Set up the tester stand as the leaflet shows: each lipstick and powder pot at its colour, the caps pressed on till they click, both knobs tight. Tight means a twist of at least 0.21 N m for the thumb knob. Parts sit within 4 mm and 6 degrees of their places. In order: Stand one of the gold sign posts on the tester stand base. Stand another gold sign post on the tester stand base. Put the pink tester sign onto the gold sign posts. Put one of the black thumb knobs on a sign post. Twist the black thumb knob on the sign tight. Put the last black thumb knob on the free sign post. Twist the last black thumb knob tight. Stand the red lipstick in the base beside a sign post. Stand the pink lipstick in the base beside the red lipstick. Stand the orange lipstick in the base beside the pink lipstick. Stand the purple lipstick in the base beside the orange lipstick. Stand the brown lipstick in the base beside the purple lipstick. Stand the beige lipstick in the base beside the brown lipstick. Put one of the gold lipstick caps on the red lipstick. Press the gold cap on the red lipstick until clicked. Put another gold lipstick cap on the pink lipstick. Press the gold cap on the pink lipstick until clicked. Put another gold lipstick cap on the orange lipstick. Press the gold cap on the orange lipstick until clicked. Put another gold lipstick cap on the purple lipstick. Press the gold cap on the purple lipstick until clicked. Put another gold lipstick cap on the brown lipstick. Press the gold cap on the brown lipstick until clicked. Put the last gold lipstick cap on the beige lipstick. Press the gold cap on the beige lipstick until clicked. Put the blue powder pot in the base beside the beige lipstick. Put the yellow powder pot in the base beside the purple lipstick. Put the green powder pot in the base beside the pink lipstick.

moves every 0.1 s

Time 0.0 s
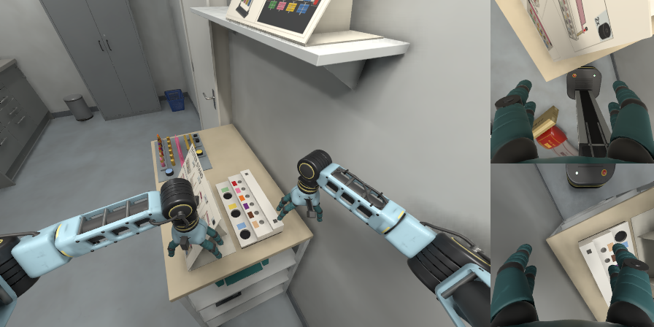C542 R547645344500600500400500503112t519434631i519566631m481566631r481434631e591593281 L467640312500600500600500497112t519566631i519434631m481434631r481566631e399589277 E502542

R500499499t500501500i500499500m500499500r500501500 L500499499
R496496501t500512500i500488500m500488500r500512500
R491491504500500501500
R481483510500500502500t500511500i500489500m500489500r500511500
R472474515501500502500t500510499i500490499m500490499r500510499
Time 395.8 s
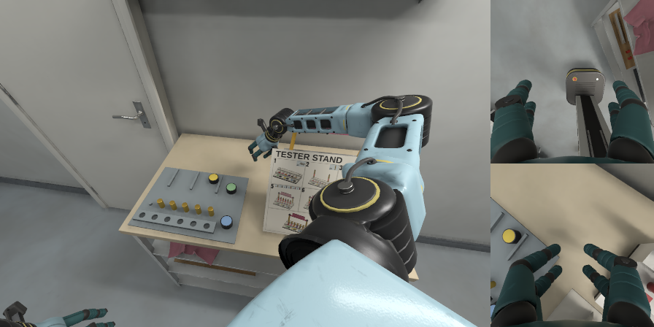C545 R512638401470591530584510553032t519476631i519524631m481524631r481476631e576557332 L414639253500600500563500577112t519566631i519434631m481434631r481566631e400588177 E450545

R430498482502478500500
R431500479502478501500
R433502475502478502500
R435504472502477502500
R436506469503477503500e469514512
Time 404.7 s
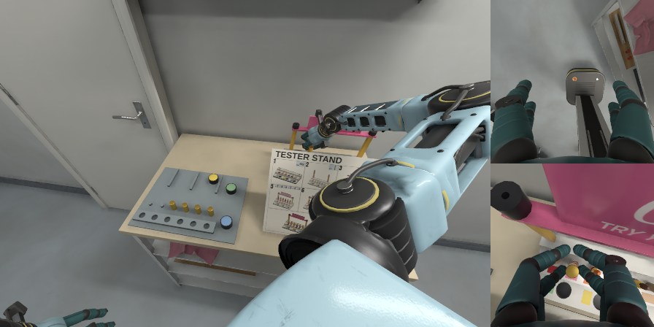C545 R569631409493585552599501513003t519490629i519509629m481515631r481484631e590544317 L414640253500600500563500577112t519566631i519434631m481434631r481566631e400588177 E450545

R504500502
hold
hold
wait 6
R499498498
hold
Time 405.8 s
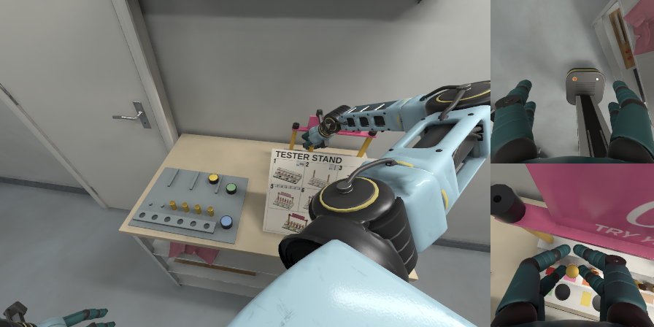C545 R570631410494585552599500511003t519490629i519509629m481515631r481484631e590544317 L414640253500600500563500577112t519566631i519434631m481434631r481566631e400588178 E450545

hold
hold
R500500497501500500500
R500502496
R500506496
R500509497501500499500
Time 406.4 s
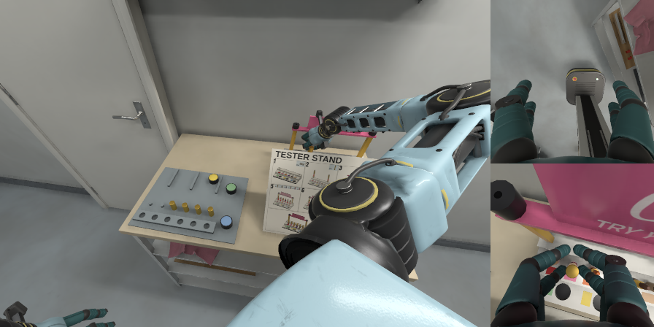C545 R570632409494585553599500511003t519490629i519509629m481515631r481484631e590544317 L414640253500600500563500577112t519566631i519434631m481434631r481566631e400588178 E450545

R500511499
R500513499
R500513499
R500513498
R500511498
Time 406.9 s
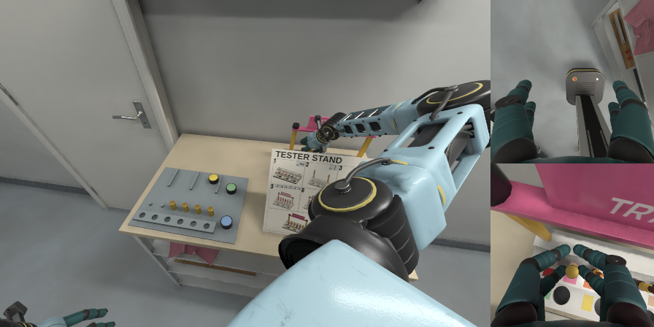C545 R570637409495584553599499511003t519490629i519509629m481515631r481484631e589546319 L414640253500600500563500577112t519566631i519434631m481434631r481566631e400588178 E450545

R500510499
hold
hold
hold
R500499498
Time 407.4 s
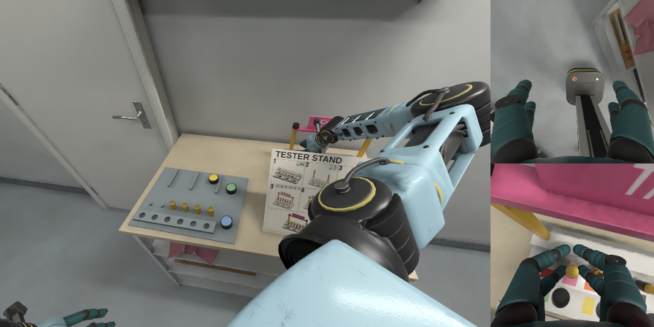C545 R570640409495584553599499511003t519490629i519509629m481515631r481484631e588547321 L414640253500600500563500577112t519566631i519434631m481434631r481566631e400588177 E450545

hold
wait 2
Rt500499500i500501500m500494498r500506498
Rt500494501i500507501m500500499r500500499
Rt500488502i500513502m500506500r500494500
Rt500487502i500514502m500508500r500492500
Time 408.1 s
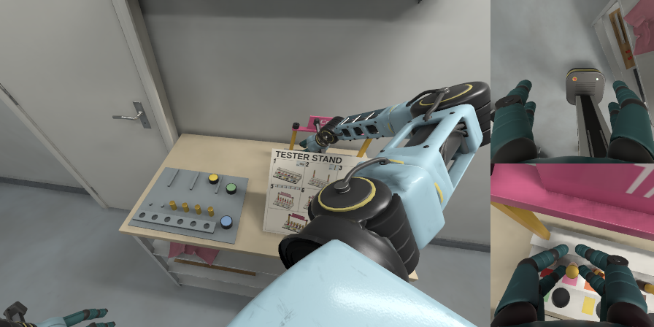C545 R570640409495584553599499511013t519485630i519514630m481517631r481483631e588547321 L414640253500600500563500577112t519566631i519434631m481434631r481566631e400588178 E450545

Rt500491501m500509500r500492500
Rm500505500r500495500
hold
hold
R500498499
R500497499
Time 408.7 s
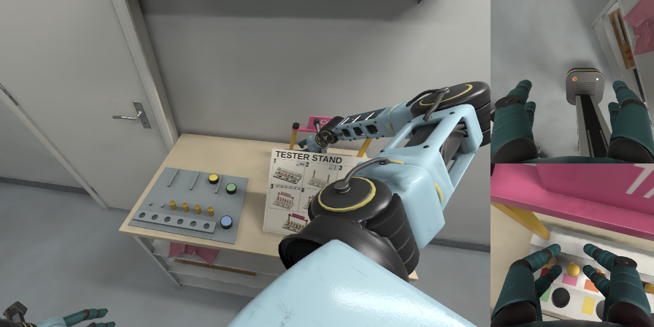C545 R570640409495584553599499511032t519476631i519524631m481524631r481476631e588547321 L414640253500600500563500577112t519566631i519434631m481434631r481566631e400588178 E450545

R500491499
R499484498
R499480498
R499484498
R499490499
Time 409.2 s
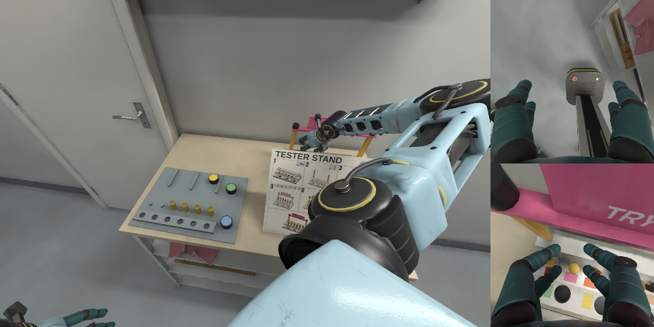C545 R569634409495584553599499511032t519476631i519524631m481524631r481476631e589544319 L414640253500600500563500577112t519566631i519434631m481434631r481566631e400588178 E450545

hold
hold
hold
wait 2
R501498499t500505500i500495500m500495500r500504500
hold
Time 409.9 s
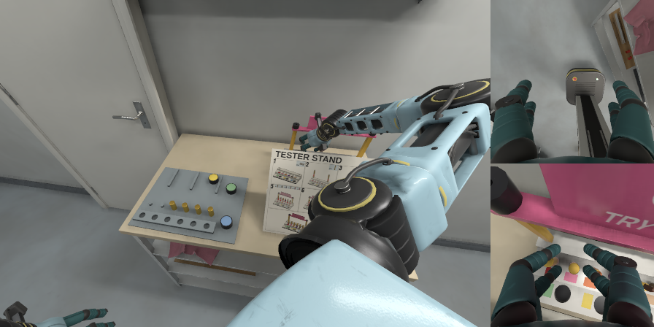C545 R569634409495584553599499511030t519477631i519523631m481524631r481476631e589544318 L414640253500600500563500577112t519566631i519434631m481434631r481566631e400588178 E450545

R502499500t500505500r500504500
R501499499t500505500i500495500m500495500r500504500
Rt500505500i500495500m500495500r500504500
Rt500505500i500495500m500495500r500504500
R500499499t500505500i500495500m500495500r500504500
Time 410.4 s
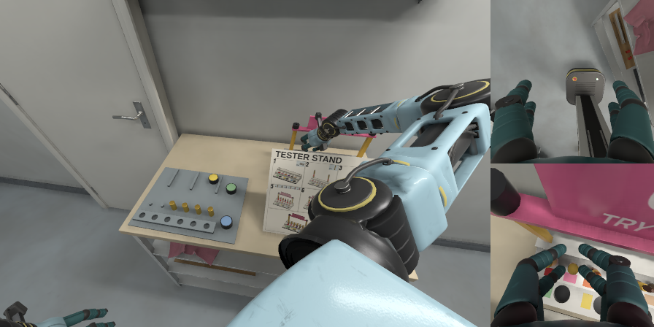C545 R570634409495584553599499511015t519485631i519516631m481516631r481482631e589544318 L414640253500600500563500577112t519566631i519434631m481434631r481566631e400588178 E450545

R500500499t500505500i500495500m500495500r500504500
R500501499t500505500i500495500m500495500r500504500
R500502499t500505500i500495500m500495500r500504500
R500504498t500505500i500495500m500495500r500504500e501504499
R500505498t500505500i500495500m500495500r500504500
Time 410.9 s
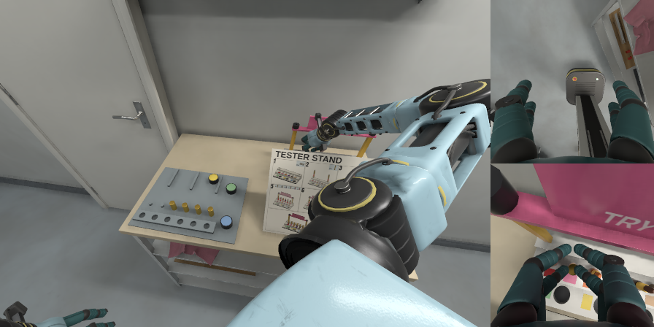C545 R570634410495584553599499511002t519492631i519510631m481510631r481487631e589545319 L414640253500600500563500577112t519566631i519434631m481434631r481566631e400588178 E450545

R500505498i500495500m500495500r500502500
R500505499t500502499i500497499m500497499r500502499
R500506499t500509496i500487494m500488495r500512495
R500508499t500517491i500476486m500479488r500523488
Rt500517491i500476486m500480488
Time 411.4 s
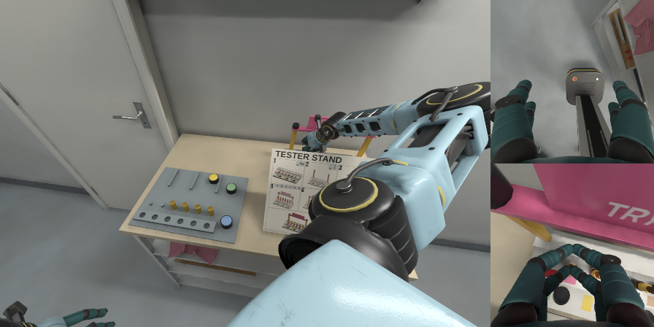C545 R570636410495584554599499511000t519496631i519507631m481503629r481491630e589546320 L414639253500600500563500577112t519566631i519434631m481434631r481566631e400588178 E450545

Rt500516491i500476485m500481488r500522488
Rt500517490i500475484m500480487r500523487
Ri500473483m500479486r500524486
Rt500518490m500478486r500525486
Rt500518489i500472482m500477485r500526485
R500499499t500515491i500475484m500480488r500522487
R500487499t500501496i500491493m500496496r500508495
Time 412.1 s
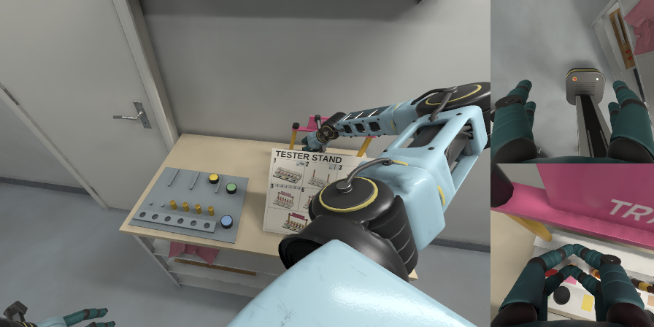C545 R570636410495584553599499511000t519496630i519506631m481502629r481493629e589546320 L414639253500600500563500577112t519566631i519434631m481434631r481566631e400588179 E450545

R501477497t500485500i500510499m500514501r500490500
R501471494t500480501i500518501m500521503r500484502
R503474485500500500500t500483502i500518502m500519503r500484502
R503480475498499500500
R504482470497500500500
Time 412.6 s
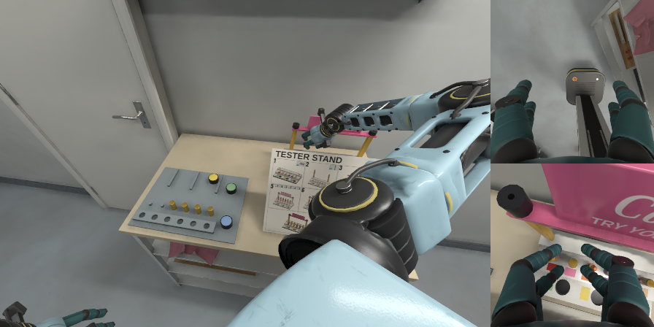C545 R570627406495585553599499511029t519477631i519522631m481522631r481478631e592541314 L414639253500600500563500577112t519566631i519434631m481434631r481566631e400588178 E450545

R504478472497501500500
R506466477499502500500
R507452483500503500500e509483469
R513443488502501500500e509485466
R522441491504499501500e511493464
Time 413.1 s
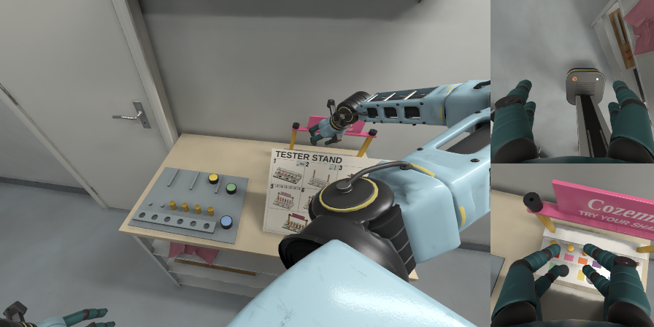C545 R573613397496585552600499509032t519476631i519524631m481524631r481476631e595533302 L414639253500600500563500577112t519566631i519434631m481434631r481566631e400588178 E450545

R529450495503497501500
R530463501
R524477504500499501500
R514489504
hold
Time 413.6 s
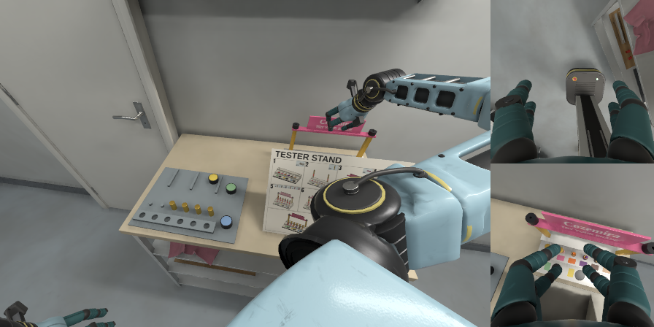C545 R583598398494584554599500511032t519476631i519524631m481524631r481476631e598534294 L414640253500600500563500577112t519566631i519434631m481434631r481566631e400588178 E450545

hold
hold
hold
B500500499
B498496490
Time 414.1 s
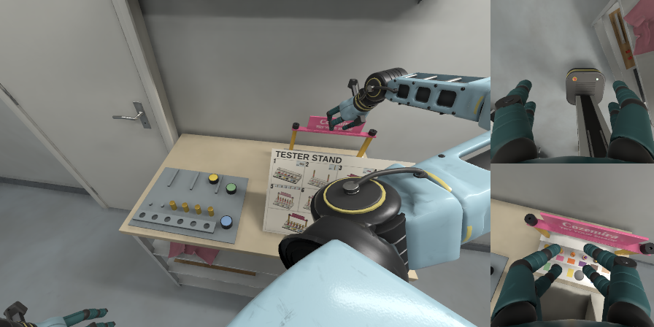C545 R583598398494584554599500511032t519476631i519524631m481524631r481476631e598534294 L414640253500600500563500577112t519566631i519434631m481434631r481566631e400588178 E450545

B494490473
B490483454
B487478442
B485476438
B486478442
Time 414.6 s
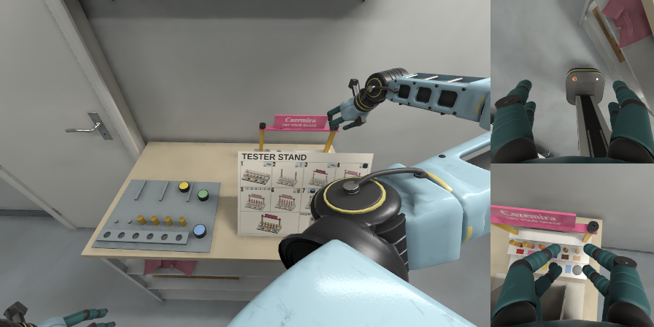C545 R583598398494584554599500511032t519476631i519524631m481524631r481476631e598534294 L414639253500600500563500577112t519566631i519434631m481434631r481566631e400588177 E450545

B489482452
B493489469
hold
hold
hold
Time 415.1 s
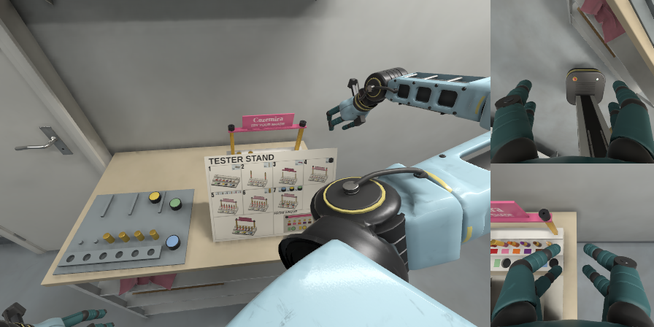C545 R582598397494584554599500511032t519476631i519524631m481524631r481476631e597534294 L413640253500600500563500577112t519566631i519434631m481434631r481566631e399588177 E450545

hold
hold
hold
hold
hold
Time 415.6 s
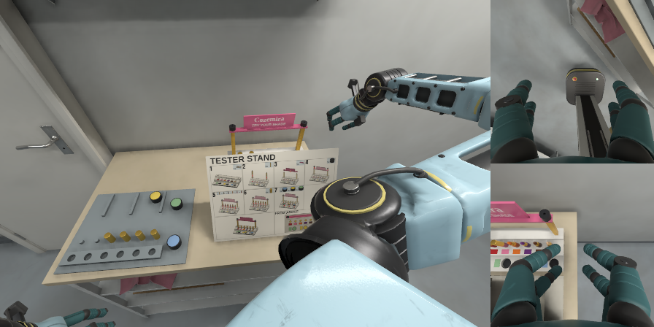C545 R583598398494584554599500511032t519476631i519524631m481524631r481476631e598534294 L414639253500600500563500577112t519566631i519434631m481434631r481566631e399588178 E450545

hold
hold
hold
R495498501500501504500
R487496503500502508500
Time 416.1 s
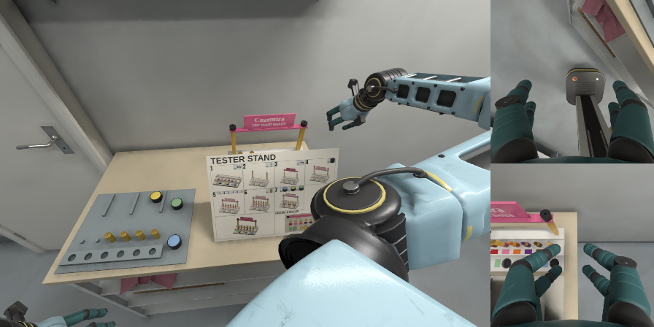C545 R583598398494584554599500511032t519476631i519524631m481524631r481476631e598534294 L414640253500600500563500577112t519566631i519434631m481434631r481566631e400588178 E450545

R477494506500503514500
R469493508500504519500
R464493510500505523500
R462493511500505524500
R462492512500505525500
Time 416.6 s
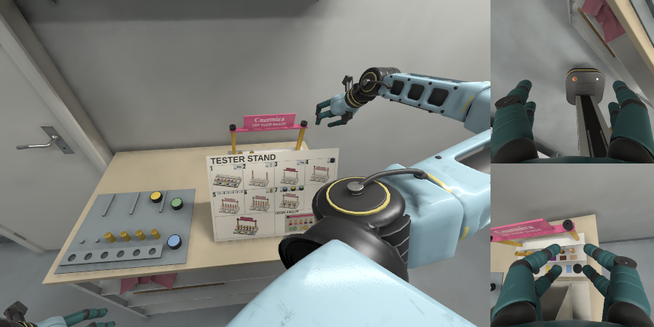C545 R572596401478581554597523505032t519476631i519524631m481524631r481476631e599539298 L414640253500600500563500577112t519566631i519434631m481434631r481566631e400588178 E450545

R462492511500505525500
R461492511500506526500
R461493510500506526500
R460493510500506525500
R458493509499505525500
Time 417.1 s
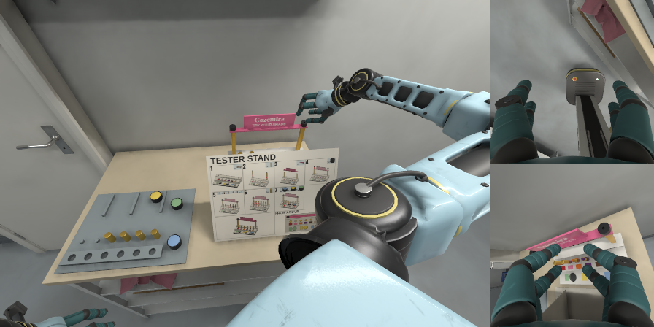C545 R554593407453568557581559497032t519476631i519524631m481524631r481476631e598545302 L414640253500600500563500577112t519566631i519434631m481434631r481566631e400588178 E450545

R456493508499505525500
R453494506498505526500
R449494504498506526500
R445495501497506525500
R440495498496505525500
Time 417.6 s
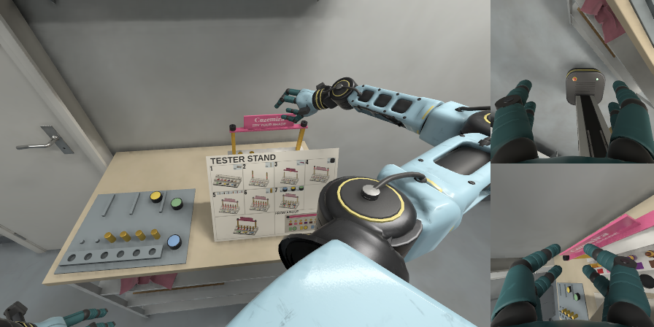C545 R533591410437549560555583489032t519476631i519524631m481524631r481476631e597551307 L414640253500600500563500577112t519566631i519434631m481434631r481566631e400588178 E450545

R436495495495505525500
R432496492495504524500
R429497488494504523500
R428498485493504522500
R427499482492503520500
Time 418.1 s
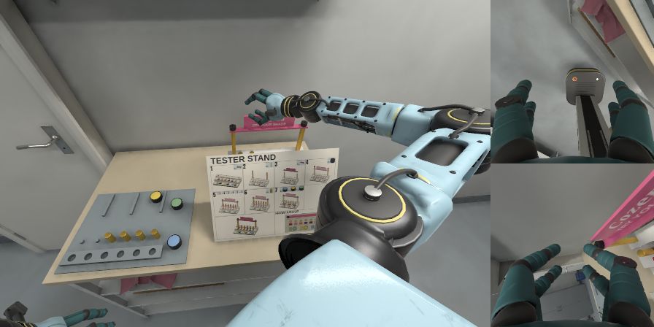C545 R505589408427531561523595479032t519476631i519524631m481524631r481476631e592553316 L414640253500600500563500577112t519566631i519434631m481434631r481566631e400588178 E450545

R427500480492503519500
R428501478492502517500
R429503476491503516500
R430505474489503514500
R431509471488504511500
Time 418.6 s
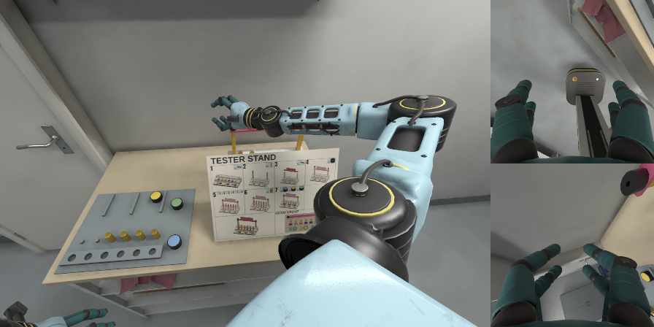C545 R476590400423520561498594466032t519476631i519524631m481524631r481476631e581555329 L414640253500600500563500577112t519566631i519434631m481434631r481566631e400588178 E450545

R432511469487504509500
R433514467486505507500
R434516466485506505500
R436519464483506502500
R438521463482507500500
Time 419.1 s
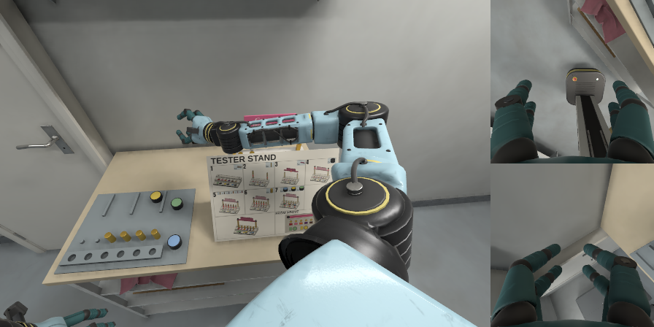C545 R448596387426525562486584448032t519476631i519524631m481524631r481476631e562564340 L414640253500600500563500577112t519566631i519434631m481434631r481566631e400588178 E450545

R440523461481507498500
R442526459480507496500
R444528459479507494500e433515506
R447529458478508493500e431512501
R450530458478508492500
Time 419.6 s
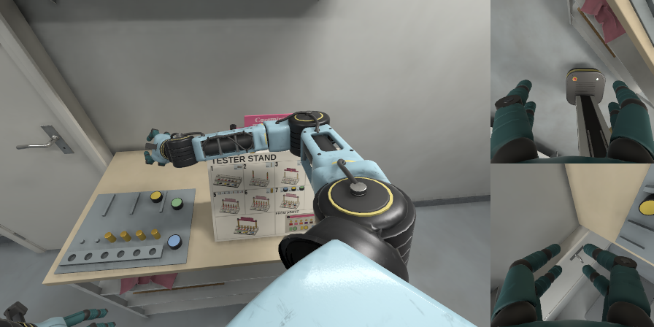C545 R424608372434547559483567428032t519476631i519524631m481524631r481476631e536572344 L414640253500600500563500577112t519566631i519434631m481434631r481566631e401588178 E450545

R452531457478507491500
R454532456477506491500
R456533455476506491500
R458535452476505492500
R460536450476504493500
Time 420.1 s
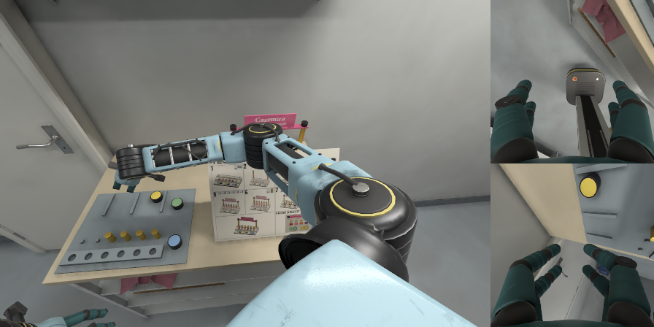C545 R405622354447572545482542411032t519476631i519524631m481524631r481476631e511577338 L414639253500600500563500577112t519566631i519434631m481434631r481566631e401588178 E450545

R464537448476503494500
R469537447477503496500
R475537446478502498500
R481536447479500500500
R488530454482499502500
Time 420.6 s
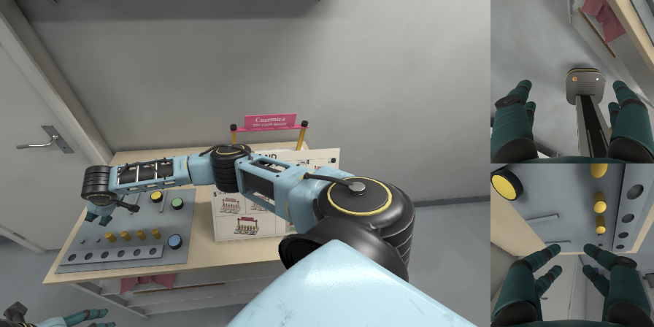C545 R393637334453585523481516403032t519476631i519524631m481524631r481476631e495583326 L414640253500600500563500577112t519566631i519434631m481434631r481566631e401588178 E450545

R494523465487499503500
R499514479492499502500
R501507489
hold
hold
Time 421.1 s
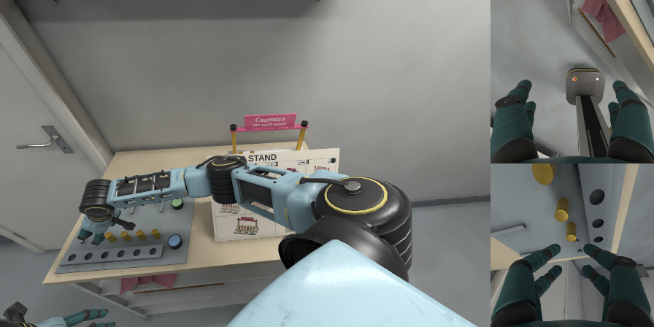C545 R390645322451587509482500402032t519476631i519524631m481524631r481476631e493587322 L414639253500600500563500577112t519566631i519434631m481434631r481566631e401588178 E450545

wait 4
R503500501
hold
hold
R502499500
hold
hold
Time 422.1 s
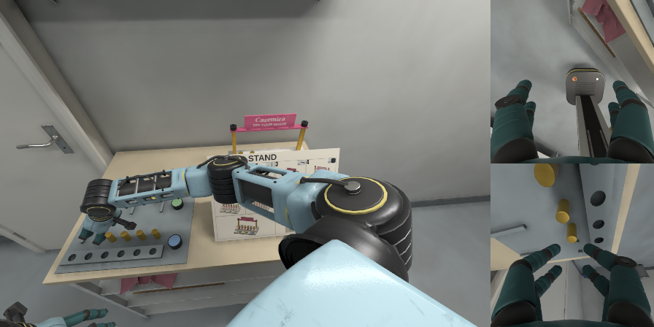C545 R391645322451587509482500402032t519476631i519524631m481524631r481476631e494587323 L414640253500600500563500577112t519566631i519434631m481434631r481566631e401588178 E450545

R496510501
R491521503499500500500
R488526503
R489524502
R491518501
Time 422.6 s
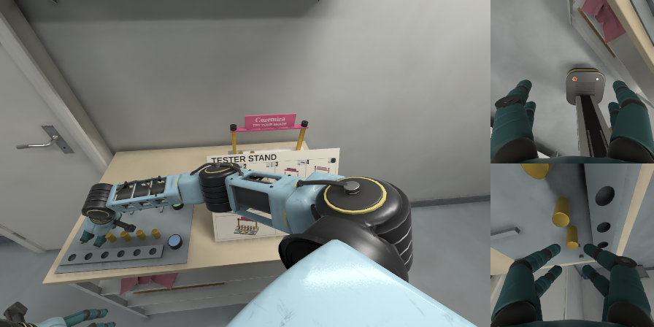C545 R387652323451587508482499402032t519476631i519524631m481524631r481476631e489588317 L414640253500600500563500577112t519566631i519434631m481434631r481566631e401588178 E450545

R494513501
R497508501
hold
R501501500
hold
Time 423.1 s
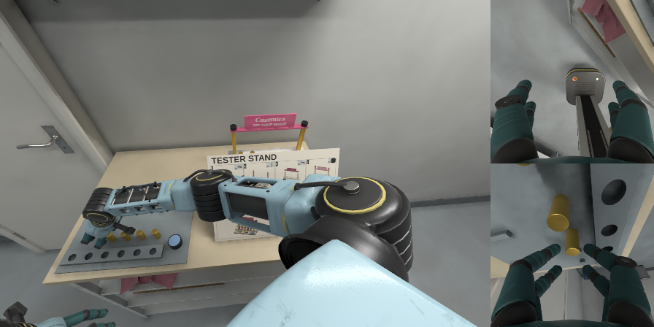C545 R385656324451587508482499402032t519476631i519524631m481524631r481476631e486588313 L414640253500600500563500577112t519566631i519434631m481434631r481566631e401588178 E450545

hold
R502500499t500506500i500494500m500493500r500506500
R502501499t500503500i500498500m500497500r500502500
Rt500505499i500493498m500492498r500507499
Rt500505500i500495500m500494500r500505500
Rt500505500
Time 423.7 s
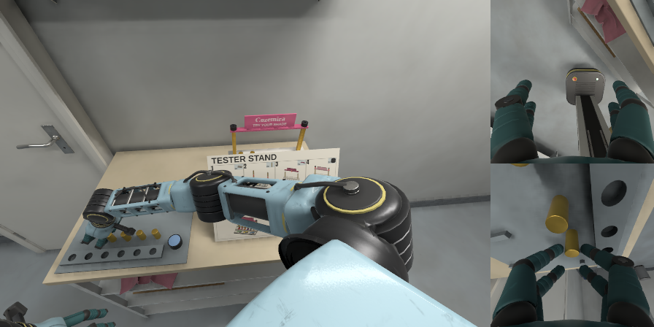C545 R385657323451587509482500402021t519481631i519519630m481517631r481481631e486588312 L414640253500600500563500577112t519566631i519434631m481434631r481566631e401588178 E450545

Ri500497501m500496501r500504501
Rt500504500i500496500m500497500r500504500
Rt500502499i500498499m500498499r500501499
Rt500505498i500493497m500494497r500505497
Rt500504498r500504498
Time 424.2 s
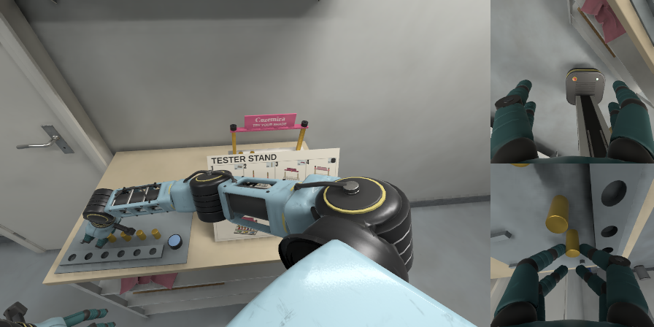C545 R385656323451587509482500402016t519485631i519517631m481512630r481486630e486588312 L414640253500600500563500577112t519566631i519434631m481434631r481566631e401588178 E450545

Rt500505499i500492498m500495499r500505499
Ri500493498m500497499r500503500
hold
hold
R502490500
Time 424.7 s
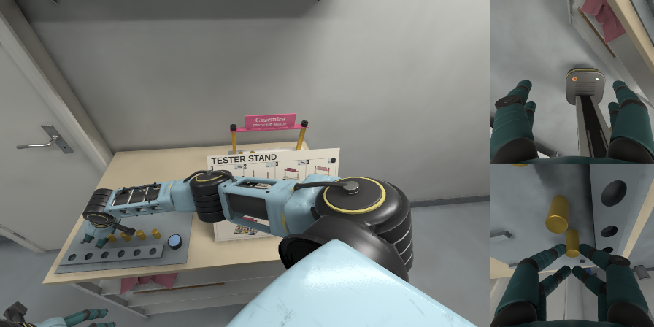C545 R385657323451587509482500402015t519485631i519516631m481507629r481490629e486588312 L414640253500600500563500577112t519566631i519434631m481434631r481566631e401588178 E450545

R502480500
R503469501500501501500
R506464503e508488520
R515459510499504500500
R525457519498506499500
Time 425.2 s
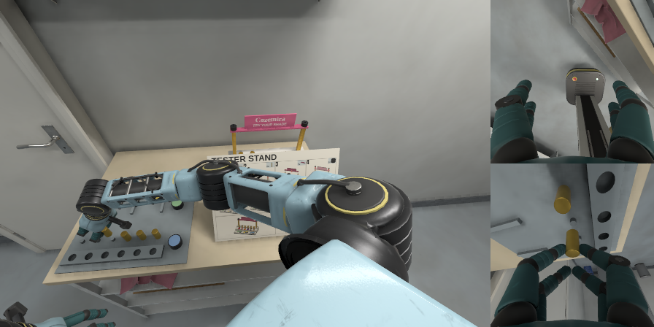C545 R386645324451586510481500402015t519485631i519516631m481507628r481490629e490585319 L414640253500600500563500577112t519566631i519434631m481434631r481566631e401588178 E450545

R536456528496509498500
R543455535495511498500
R548457538495513497500
R550459540495513497500
R552461541495514496500
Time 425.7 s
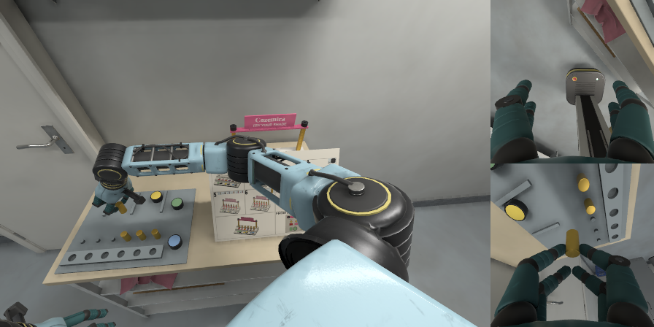C545 R401629336454588512467495406015t519485631i519516631m481507628r481490629e505580334 L414640253500600500563500577112t519566631i519434631m481434631r481566631e401588177 E450545

R553464542495514496500
R554467542495514496500e539482521
R555470543496514495500
R557474543496515495500
R558476543496515494500
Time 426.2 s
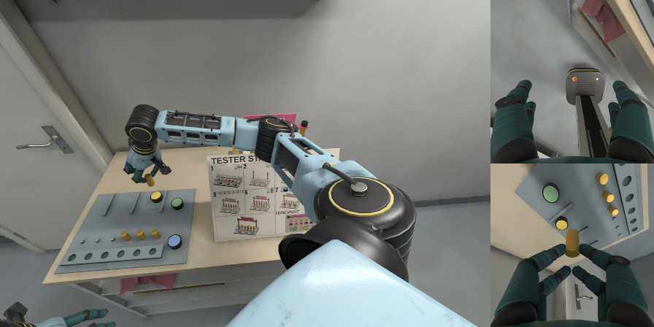C545 R424615355462591515447492415015t519485631i519516631m481507628r481490629e522574342 L414640253500600500563500577112t519566631i519434631m481434631r481566631e401588177 E450545

R559481543496515494500
R560484543496515493500
R561489543497516493500
R562492543498517493500
R563497542499517494500
